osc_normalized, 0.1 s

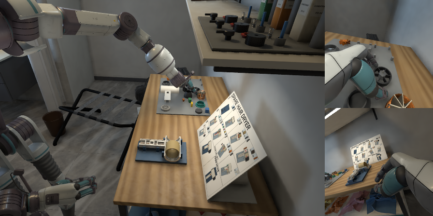R 383 3 67, 8 86 -50, 97 5 25, 6, tips 22 45 153, 30 71 155, 6 71 154. L 549 960 27, 56 38 -74, 56 -83 0, 54, tips 22 -7 153, 21 -109 155, 9 -54 93. Base. Camera 817 -338 728, -31 77 -56, 92 38 2

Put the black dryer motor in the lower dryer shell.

[0.000, 0.000, 0.000, 0.000, 0.000, 0.000, 0.89, 0.000, 0.000, 0.000, 0.000, 0.000, 0.000, 0.000, 0.000, 0.000, 0.000, -0.002, -0.007, 0.000, 0.000, 0.000, 0.10, 0.000, 0.000, 0.000, 0.000, 0.000, 0.000, 0.000, 0.000, 0.000, 0.000, 0.000, 0.000]
